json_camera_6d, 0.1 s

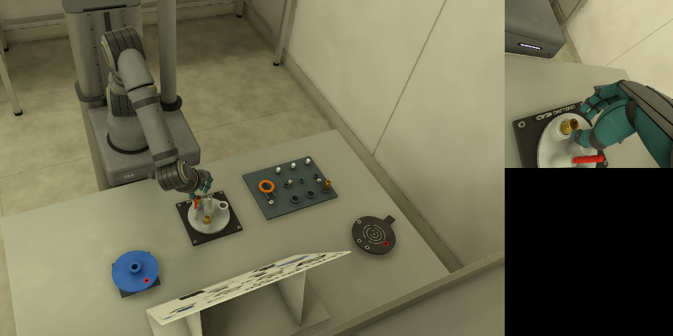R -149 70 1256, -7 65 75, 57 -60 57, 26, tips 12 20 105, 21 59 105, 6 59 106. Base. Camera 1085, 12 -65 -75
{"arm": {"position": [-0.149, 0.070, 1.256], "rotation": [-0.820, -0.468, 0.329, 0.567, -0.595, 0.569], "gripper": 0.026, "thumb": [0.012, 0.020, 0.105], "index": [0.021, 0.059, 0.105], "middle": [0.006, 0.059, 0.106]}, "base": [0.000, 0.000, 0.000]}

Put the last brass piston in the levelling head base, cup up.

{"arm": {"position": [-0.119, 0.043, 1.236], "rotation": [-0.800, -0.487, 0.349, 0.596, -0.577, 0.559], "gripper": 0.026, "thumb": [0.012, 0.020, 0.105], "index": [0.020, 0.059, 0.105], "middle": [0.006, 0.059, 0.106]}, "base": [0.000, 0.000, 0.000]}
